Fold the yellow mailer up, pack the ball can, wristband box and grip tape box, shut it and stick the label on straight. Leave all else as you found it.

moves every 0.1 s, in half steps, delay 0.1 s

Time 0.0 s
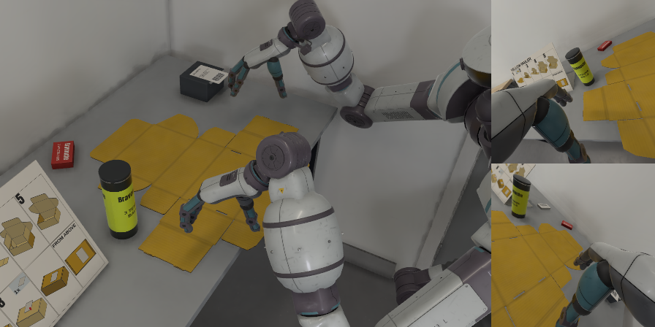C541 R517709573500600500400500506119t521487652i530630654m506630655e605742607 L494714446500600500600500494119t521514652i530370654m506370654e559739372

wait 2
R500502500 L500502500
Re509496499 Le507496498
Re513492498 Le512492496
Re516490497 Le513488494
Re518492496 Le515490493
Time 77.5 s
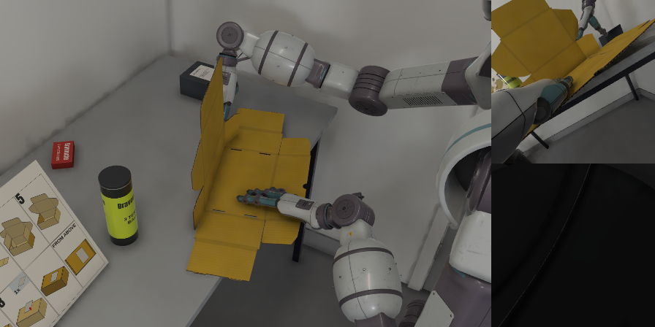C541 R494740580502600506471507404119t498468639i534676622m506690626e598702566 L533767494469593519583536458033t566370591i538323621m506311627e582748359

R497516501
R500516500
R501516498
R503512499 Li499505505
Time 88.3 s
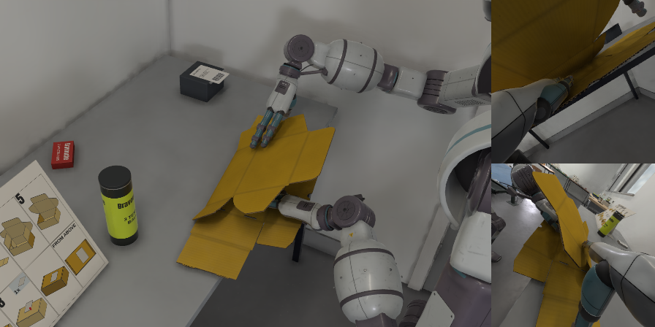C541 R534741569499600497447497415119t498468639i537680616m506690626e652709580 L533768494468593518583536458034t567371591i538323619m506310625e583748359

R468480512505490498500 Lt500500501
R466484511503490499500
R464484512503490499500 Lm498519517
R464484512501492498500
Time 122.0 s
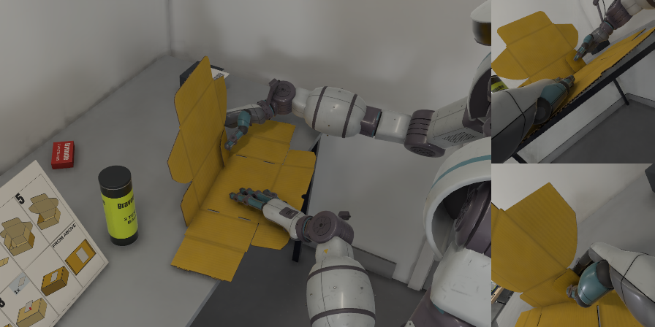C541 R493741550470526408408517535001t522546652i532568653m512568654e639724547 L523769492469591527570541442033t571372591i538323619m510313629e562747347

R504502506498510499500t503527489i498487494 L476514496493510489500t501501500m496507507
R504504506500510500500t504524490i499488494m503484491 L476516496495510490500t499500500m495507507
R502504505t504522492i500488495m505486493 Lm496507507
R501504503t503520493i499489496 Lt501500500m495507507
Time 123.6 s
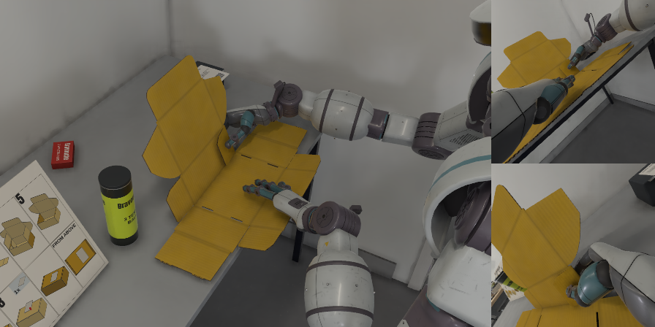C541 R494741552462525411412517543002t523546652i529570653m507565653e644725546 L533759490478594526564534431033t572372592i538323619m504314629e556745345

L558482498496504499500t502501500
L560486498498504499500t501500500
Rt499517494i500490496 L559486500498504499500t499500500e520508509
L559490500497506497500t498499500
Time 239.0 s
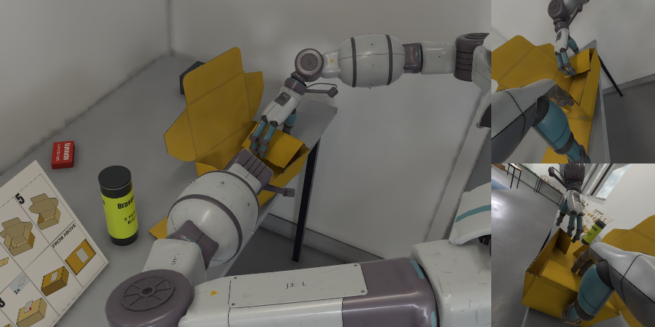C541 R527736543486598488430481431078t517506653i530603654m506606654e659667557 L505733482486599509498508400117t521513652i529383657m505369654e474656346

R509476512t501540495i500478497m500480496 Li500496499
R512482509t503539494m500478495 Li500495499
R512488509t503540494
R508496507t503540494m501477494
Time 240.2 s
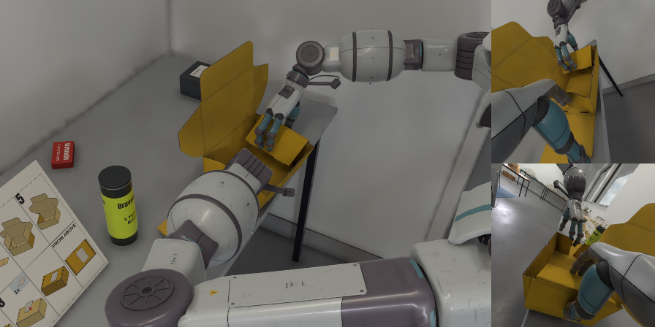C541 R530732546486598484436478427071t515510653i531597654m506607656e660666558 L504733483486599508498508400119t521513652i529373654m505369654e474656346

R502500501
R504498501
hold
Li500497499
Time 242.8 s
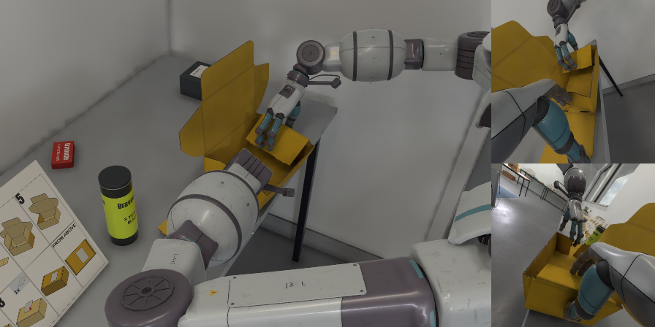C541 R531732546486598484436479427071t515510653i531597654m506607656e660666558 L504733483486599508498508400119t521513652i530371653m505369654e474656346

hold
hold
hold
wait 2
Rt504537494i498484497
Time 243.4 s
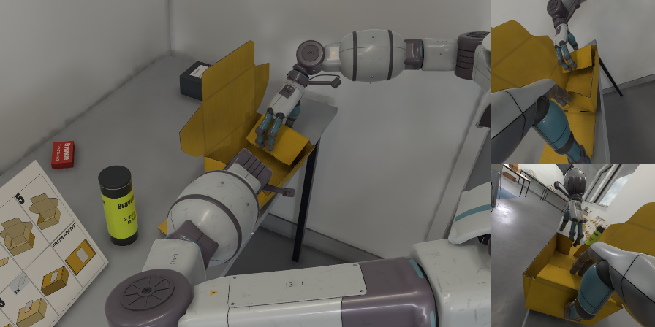C541 R531732546486598483436478426071t515510653i531597655m506607656e660666558 L504733483486599508498508400119t521513652i530370654m505369654e474656346

hold
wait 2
R500500500502500501500t504536495i498484498
hold
Rt503534496i498486499m501478494
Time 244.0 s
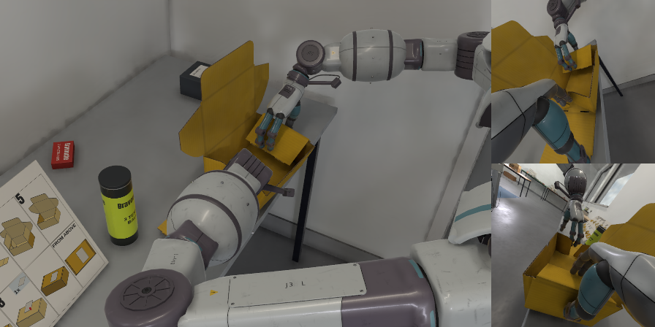C541 R531732546486598484436479426071t515510653i531597655m506607656e660666558 L504733483486599508498508400119t521513652i530370654m505369654e474656346

Rt503533496 Li499500500
Rt503532496
Ri499487498
Rt503531496 Li501500500
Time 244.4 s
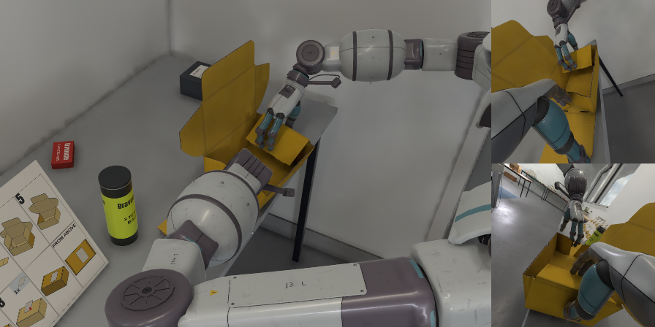C541 R531732546486598483436478426071t515510653i531597655m506607656e660666558 L504733483486599508498508400119t521513652i529371654m505369654e474656346

hold
hold
Rt503532496
Li500499500
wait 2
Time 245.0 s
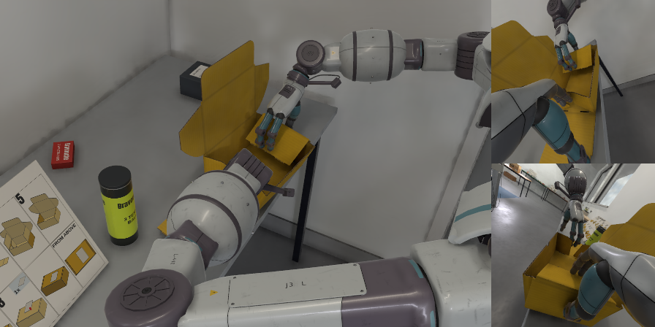C541 R531732546486598484436478426071t515510653i531597655m506607656e660666558 L504733483486599508498508400119t521513652i530371654m505369654e474656346

hold
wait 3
Li500498499
hold
hold
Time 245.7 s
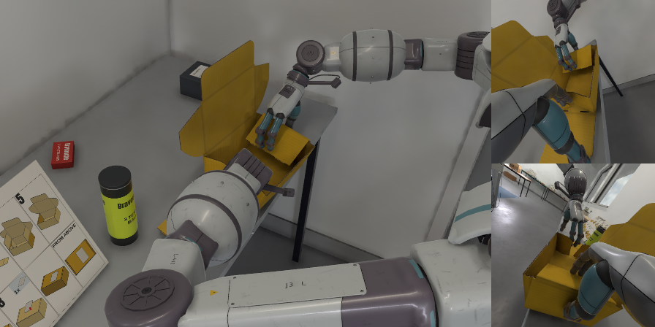C541 R531732546486598484436478426071t515510653i531597655m506607656e660666558 L504733483486599508498508400119t521513652i530372654m505369654e474656346

hold
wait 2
Li501496499
hold
Rt502533496m502478493 Li501495498
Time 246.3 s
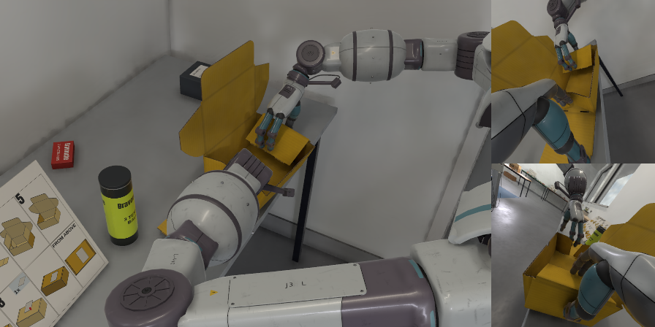C541 R531732546486598484436478426071t515510653i531597655m506607656e660666558 L504733483486599508498508400119t521513652i529374655m505369654e474656346

hold
Li500496499
Li500497499
Rt503536495i498485498m502477493 Li500497499
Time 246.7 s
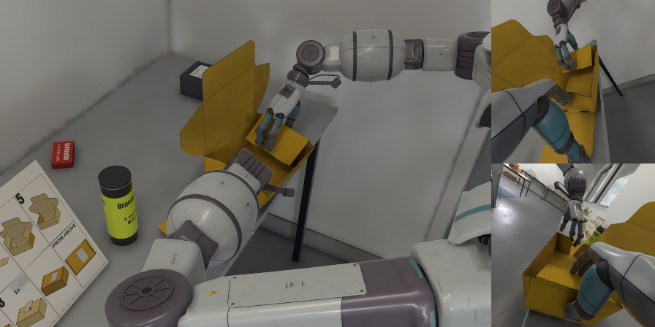C541 R531732546486598484436478426072t515510653i531597655m506607655e660666558 L504733483486599508498508400119t521513652i530373654m505369654e474656346

hold
hold
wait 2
R494502504501496498500 L504500501497496497500i500499499
R488504510499492496500 L508498503496490494500
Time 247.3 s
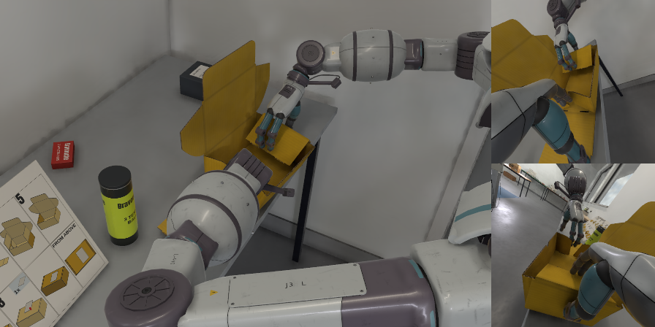C541 R531732546486598484436478426071t515510653i531597655m507607655e660666558 L505733483486599508498508400119t521513652i530370654m505369654e474656346

R485506512498490493500 L509498503496488494500i500499500
R486506510496490492500t503535495i498486498 L511498504496490494500
R487504508498490493500 L512496502496490494500
R487504508496488494500 L512496502496490494500
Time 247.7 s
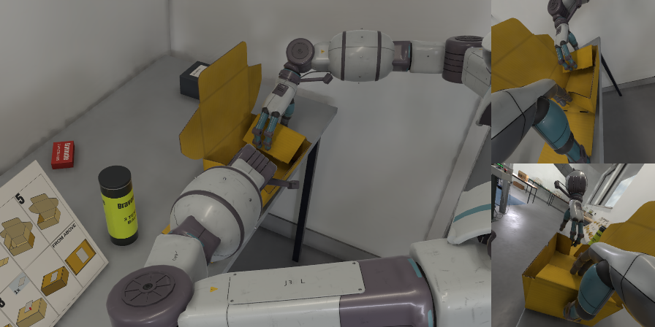C541 R528733548492598480441479422071t515510653i531597655m507607655e653669558 L507733483491599504506504400119t521513652i530370653m505369654e475657348

R485504505496488494500 L512498502496490494500
R485506507496490492500 L512500502496490494500
R484504509498490493500 L510498502496490494500e498496512
R485504507498490495500 L510498502496490494500
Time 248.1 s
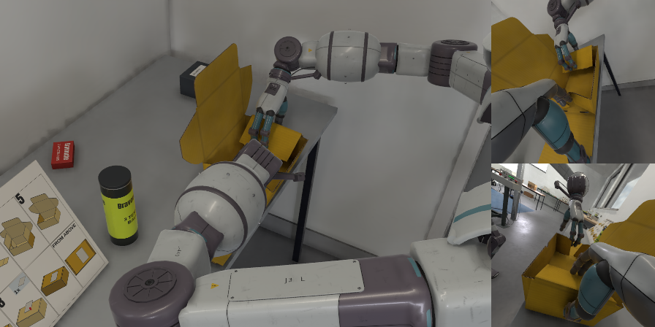C541 R525734550498597476446479418071t515510653i531597655m507607655e644672557 L510733483495600500514501401119t521513652i530370653m505369654e475658351

R485502505498490495500t503534496 L509498503496490494500
R485504505496490494500 L509498503496490492500
R485504507496490492500 L509498503498490493500
R485504507498490493500 L508500503498490495500i501500500
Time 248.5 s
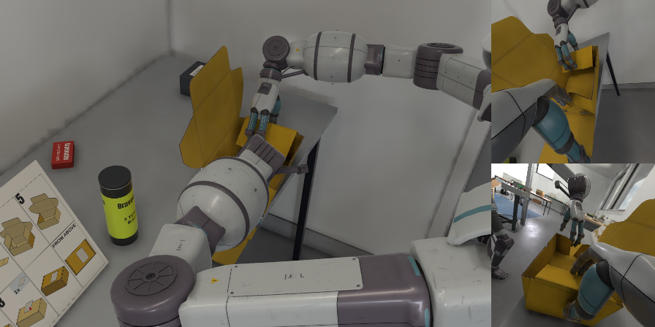C541 R523735551505596473452479415071t515510653i531597655m507607655e634674556 L512732484500600497522497402119t521513652i530370653m505369654e475658353

R486502503499490496500 L510500502497490497500
R489500502499490497500t503535495 L515500501499490497500
R489500502500488500500 L517500500501490498500
R490498503499490502500 L515502499500490500500
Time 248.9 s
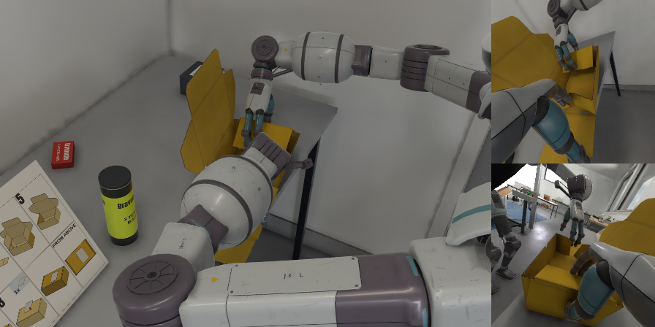C541 R520735552510596473458480412071t515510653i531596655m507607655e625675555 L514732484503600496529495404119t521513652i530370654m505369654e475660355

R494498500500494500500 L510500502
R498500499500498500500 L504500501500498500500i500500499
hold
Li499500500
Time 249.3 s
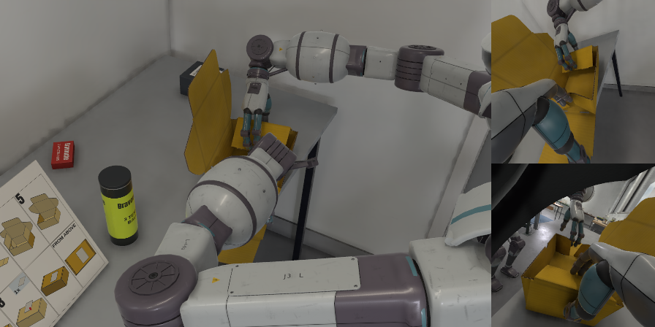C541 R519735552511596474462480410071t515510653i530596655m507607655e621675554 L516732484503600496533495406119t521513652i530371653m505369654e475661356

hold
hold
hold
hold
hold
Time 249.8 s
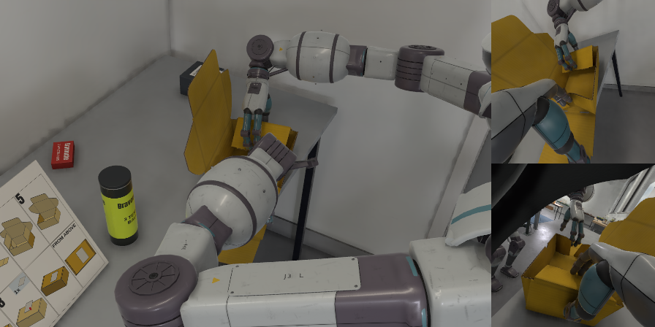C541 R519735552511596474462480410071t515510653i530596655m507607655e622675554 L516732484503600496533495406119t521513652i529371654m505369654e475661356

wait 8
Li501499500
hold
Rt504534496i499487499m500477493 L508504503501494503500
R497500501 L520510509506486506500
R497502501498500499500 L529510515506482506500e509528527
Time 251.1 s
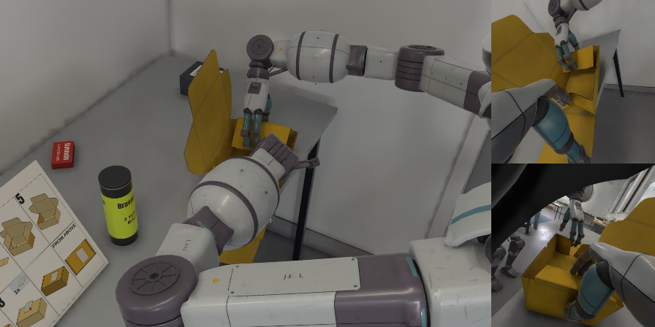C541 R519735552511596474462480410071t515510653i530596655m507607655e622675554 L517733484502600497536497407119t521513652i530370654m505369654e476662357

L530506517503482503500
R498502499498500499500 L527500518501480503500
R498502499499500497500 L529502515500480500500
R498502499 L529500515500480500500
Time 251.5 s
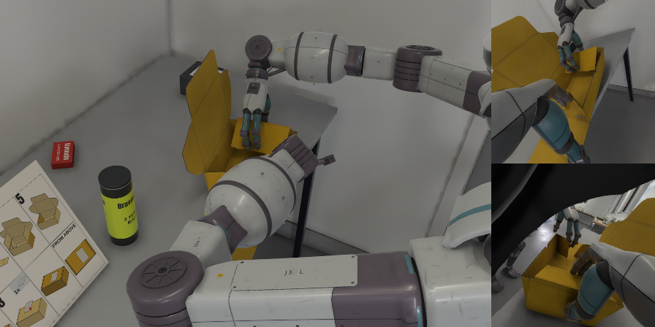C541 R519736552512595473462479410071t515510653i530596655m507607655e620675554 L523734488500600500549500413119t521513652i530370654m505369654e478667363

R497502501498502499500 L527500514499482502500e510512544
R497502501t504533496i499488498m500478493 L529500515499482502500
L526500516500480500500
L525500518500480500500
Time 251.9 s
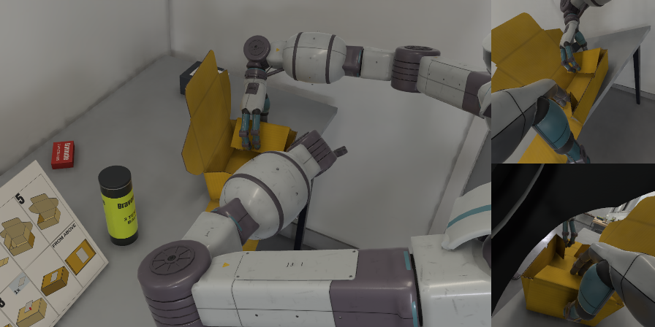C541 R518736552514595472461480410071t515510653i530596655m507607655e619675554 L529734491500600500561500421119t521513652i530370653m505369654e480671372

L525502518499482502500
L526502516499482502500e516512549
L526500516500480500500
L529500515500480500500
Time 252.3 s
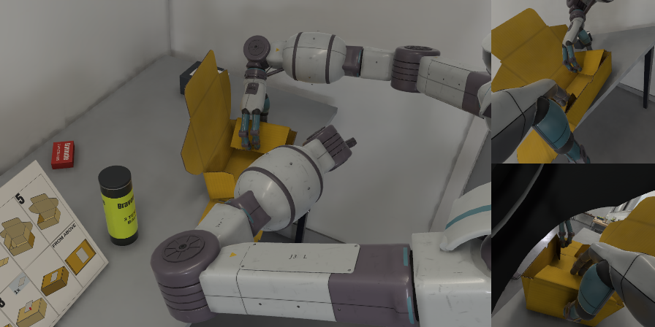C541 R518736552514595473461480410071t515510653i530596655m506607655e619675554 L534734494500600500572500431119t521513652i530370653m505369654e484675381

L529502513499482502500
L522502510499486502500
Rt503534496
Li500501500
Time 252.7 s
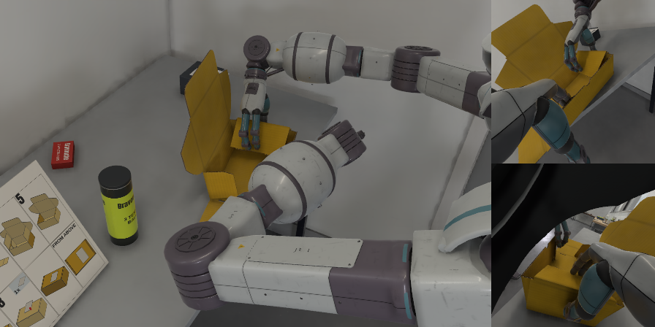C541 R518736552514595473461480410071t515510653i530596655m506607655e619676554 L539734497500600500580500440119t521513652i530370653m505369654e488679390

hold
hold
hold
hold
hold
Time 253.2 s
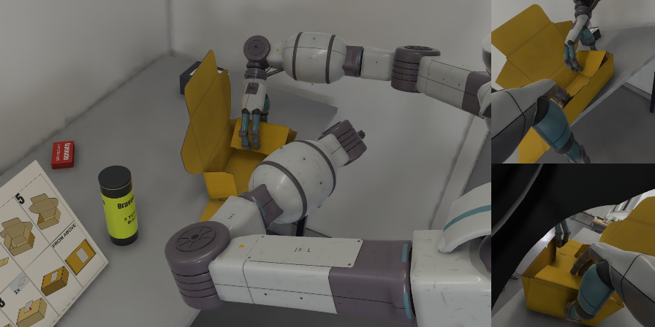C541 R518736552514595473461480410071t515510653i530596655m506607655e619675554 L539734497500600500580500440119t521513652i530371653m505369654e488679390

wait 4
Li500501500
Li500503500
Li500504501
Li500506502
Rt503535495i500487498m501477493
Li500507502
hold
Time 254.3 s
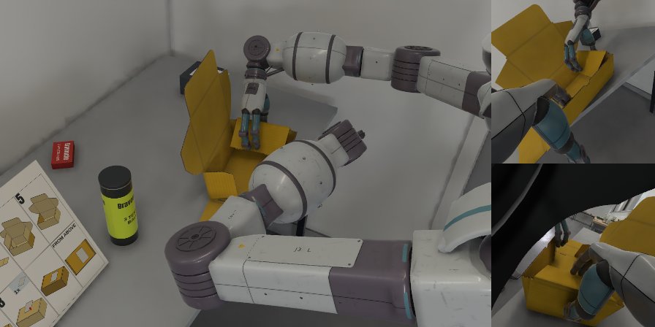C541 R518736552514595473461480410071t516510653i530596655m507607655e619675554 L539734497500600500580500440119t521513652i530376655m505369654e488679390

Li500505501
Li500504501
Li500504501
Li500505501
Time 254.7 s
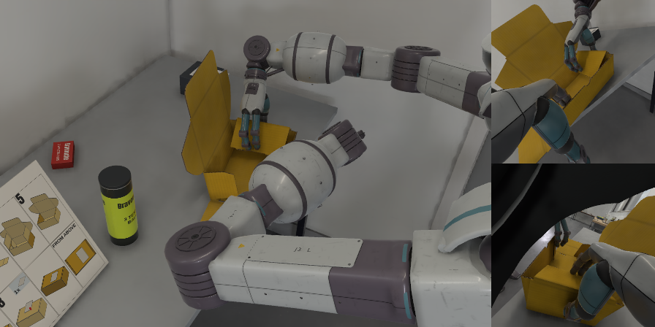C541 R518736552514595473461480410071t515511653i531597655m507607655e619675554 L539734497500600500580501440119t521513652i530379656m505369654e488679390

Li500504501
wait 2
Rt503533496i499487499
Li500502500
hold
Rm500480495
hold
Rt503532496i499488499m500478494
hold
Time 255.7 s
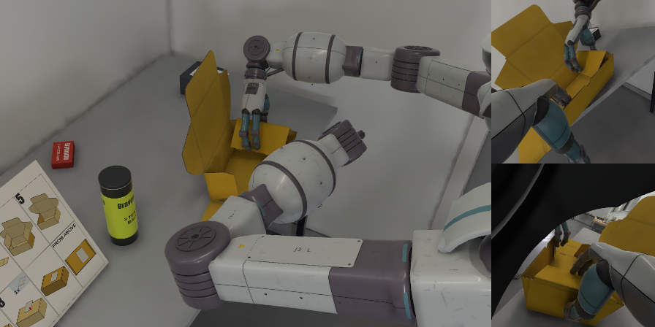C541 R518736552514595473461480410071t515511653i531597655m507608655e619675554 L539734497500600500580500440118t521513652i529380656m505369654e488679390

Li500503501
hold
Rt503530496i499489498m500479494
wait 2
Rt503532496i499488499m500477494 L496464501e491476501
Rt503534495i499486498 L490430498501502498500i501503500
L479434488511500493500i501501500
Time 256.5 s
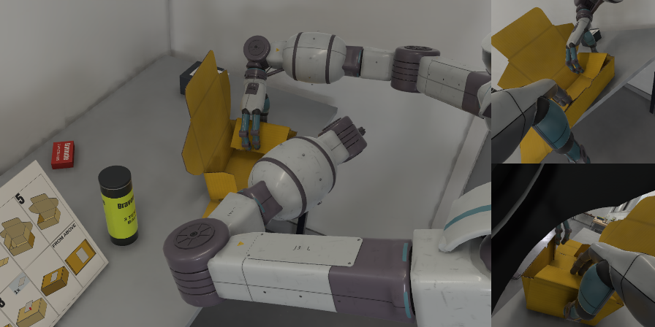C541 R518736552514595473461480410071t515511652i530597655m507608655e619676554 L538729497500600501580501440117t521513652i529382656m505370654e488678390

L474464473520498486500i501498500
L465482466527496484500i500490498e477518398
Rt503532496i500487499 L461492467528496482500i500489497
L460500470528494481500
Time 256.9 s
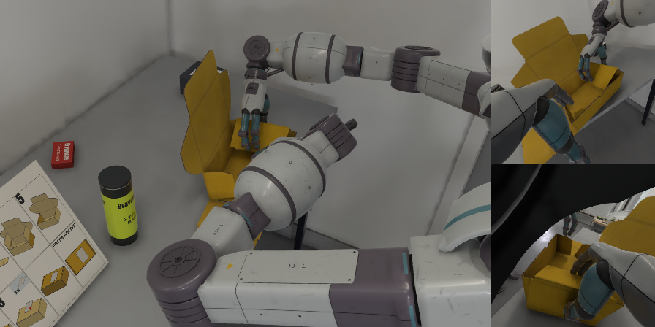C541 R518736552514595473461480410070t515511652i530597655m507608655e619675554 L533721492509598516581502441119t521513652i530377655m505370654e483676377

L460506470528494481500e499532385
Rt503531496i499488498m500480494 L459510472530494483500i500498500
Rt503530497i499489499 L458512474530496483500
Rt502529497m500478494 L458516476530496483500e517532394
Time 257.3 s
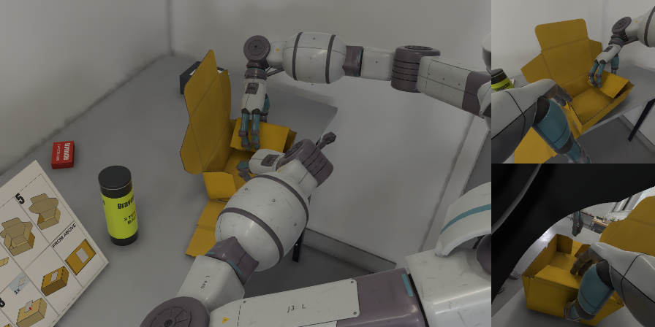C541 R518736552514595473461480410070t515511652i530597655m506608655e619675554 L525722487520591536584503445119t521513652i530370653m505370654e482683353

Ri500489499 L456520480530494483500
Rt502530497i500488499 L457522482530494481500
L461524486530494481500e531532415
L459526489530494483500
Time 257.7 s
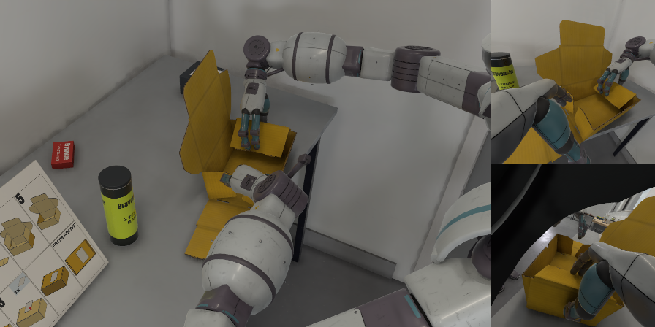C541 R518736552514595473461480410070t515511653i530597655m506607655e619675554 L516725484530578554586503449119t521513652i530370653m505370654e487689333

L460530494530494483500
Rt502533495i500487498 L460534498530494483500
Rm501477493 L461534501530494483500
L466536505530494481500
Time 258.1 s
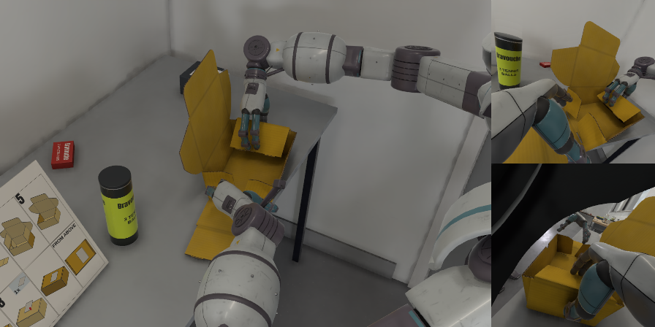C541 R518736552514595473461480410070t515511653i530597655m506607655e619675554 L508730484536561570588502452119t521513652i530370653m505370654e494697320

L469538510530494481500
L475540516530494483500e560574494
L481538518529494485500
R500500500t502531496i500488499m501478494 L489526513519496490500
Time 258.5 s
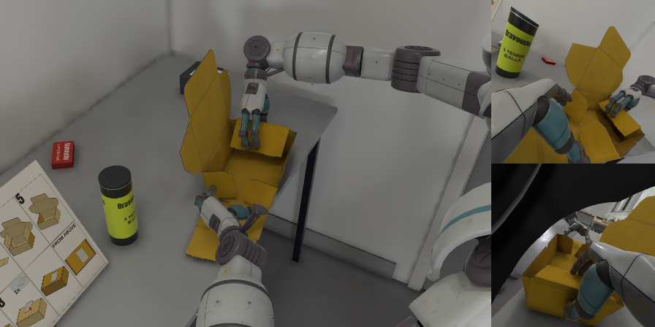C541 R518736552514595473461480410070t515512653i530597655m506607655e619675554 L502737487541540582589501455119t521513652i530370654m505370654e504709316

L496512505
hold
hold
Rt502530497i499489499
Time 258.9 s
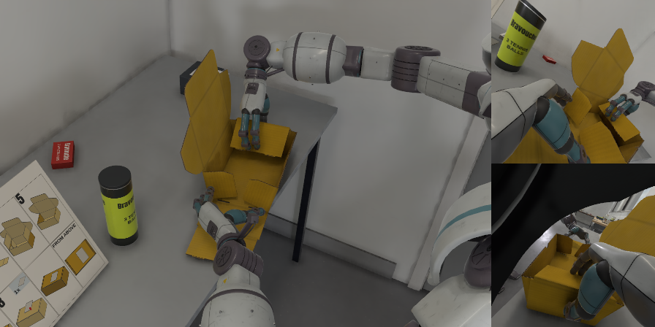C541 R518736552514595472461480410070t515512653i531597655m507608655e619675554 L501739488541534585590500456119t521513652i530370653m505370654e510716317

hold
Lt500504499i500495498m500498500
Lt500514493i500483491m500490494
Lt500523487i500475483m500480487
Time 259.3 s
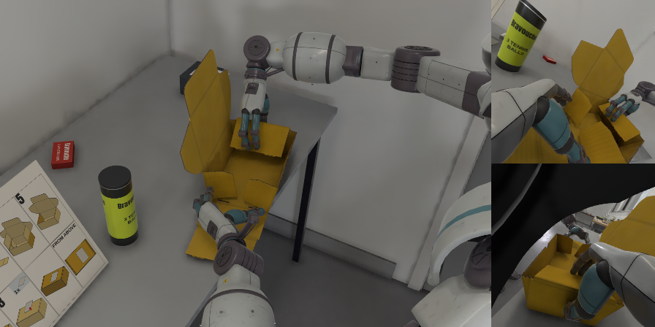C541 R518736552514595472461480410070t515511653i530597655m507607655e619675554 L501739488541535585590500457119t521515651i530368653m505368654e510716317

Lt500525483i500477481m500478483
Lt499518485m500480483
Lt500510490i500493492
hold
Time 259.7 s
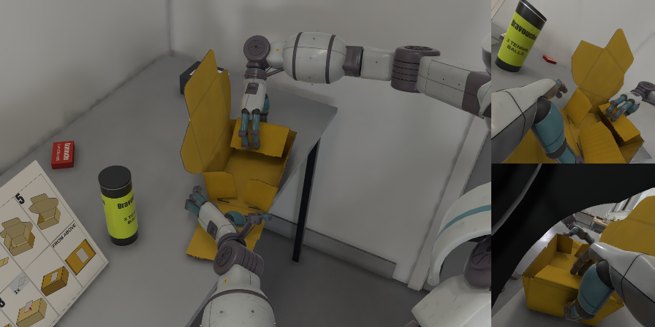C541 R518736552514595473461480410070t515511653i530597655m507607655e619675554 L501739488541534585590500457119t521540635i530342633m505343635e510716317

Lt501502496
hold
Rt502534495i500487498m500477493 L499500502t500501499
Ri500486498 L495506513
L490510526
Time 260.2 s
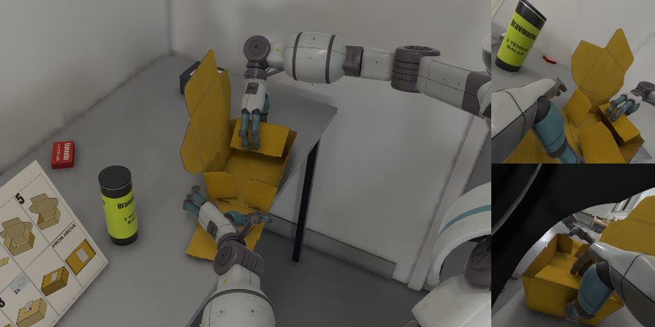C541 R518736552514595473461480410070t515511653i530597655m506607655e619675554 L501739488541535585590500457119t521544630i530341631m505340632e510716317

L494512534
L498510535
L504508536e498510535
Rt502533495i500488498 L506506536
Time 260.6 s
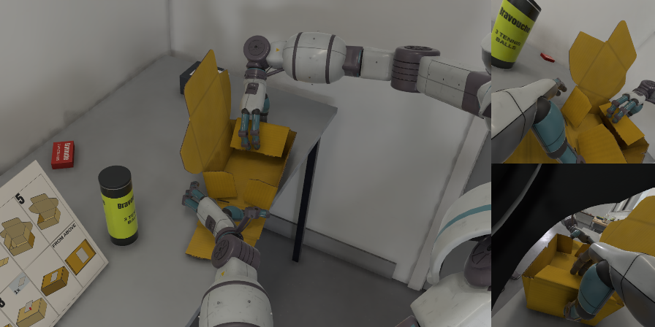C541 R518736552514595473461480410070t515511653i530596655m506607655e619675554 L500741495541534585590500456119t521545630i530341631m505340632e510718323

L509504535
L513502535
L520500522500498500500
L528498510500496500500
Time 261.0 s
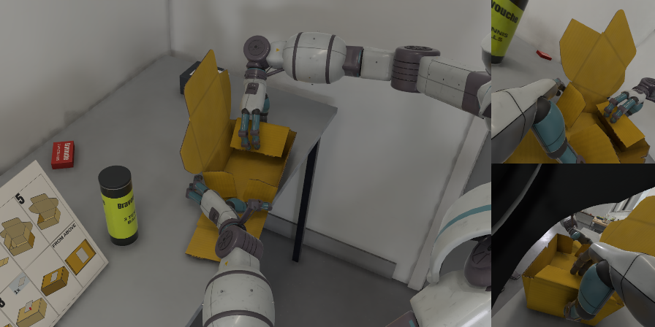C541 R518736552514595473461480410070t515512653i530597655m506607655e619676554 L502742503541534585590500457119t521545630i530341631m505340632e510720331

Rt502531496i499488499 L530500505500492500500
L527500508500488500500
L521502512500486500500i500502501e548540515
Rt504531496i499490499m500480494 L514500514500486500500
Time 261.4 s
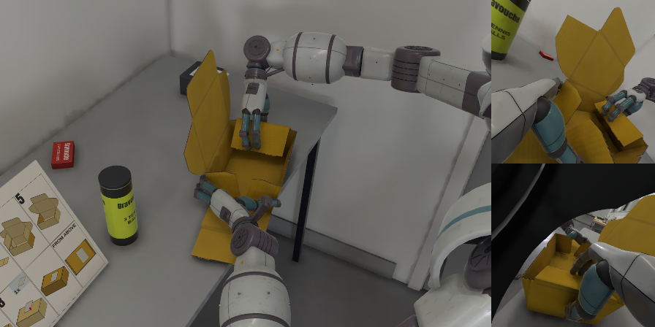C541 R519736552514595473461480410070t513511652i531596655m507607655e619676554 L507742504535535587593500463119t521545630i530337628m505340632e517727332

Li500504503
Rt506530497i499491499m500479494 Li500504504
Lt502499501
L502500505500498500500i501504504
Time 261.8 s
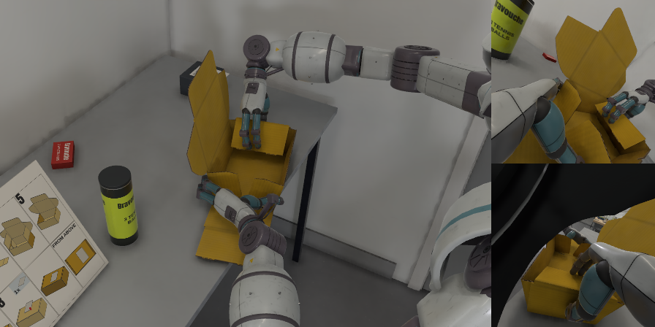C541 R519736553514595473462480410070t512511652i531595655m507607655e618675554 L507742505531535589595500467119t520545629i529338629m505340632e522731334

Rt507530497i499492499 L504500506i501505504
Lt502499501i501505503
Rt506523499i499494500m500485497 Lt503499501
R497500501t502508500i500498500m500495499
